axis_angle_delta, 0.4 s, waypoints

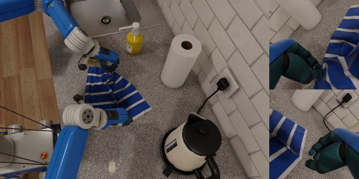R 571 -145 65, 7 1 -100, 99 9 7, 12, tips 16 38 124, 21 66 126, 4 66 126. L 578 117 38, 1 0 -100, -100 -3 -1, 0, tips 15 -41 123, 20 -55 126, 4 -52 123. Base. Camera 528 -405 829, 15 45 -88, 98 -20 7

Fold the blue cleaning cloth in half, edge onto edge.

right position: 0.0 0.0 0.0; rotation: -0.03 1.00 0.00 0.8; gripper: 1.3; thumb: 0.0 0.0 0.0; index: 0.0 0.0 0.0; middle: 0.0 0.0 0.0
left position: 0.1 0.3 -1.0; rotation: -0.28 0.76 0.59 0.8; thumb: 0.2 -1.8 -0.8; index: -0.1 1.6 -0.7; middle: 0.1 0.3 -0.2
base: 0.0 0.0 0.0
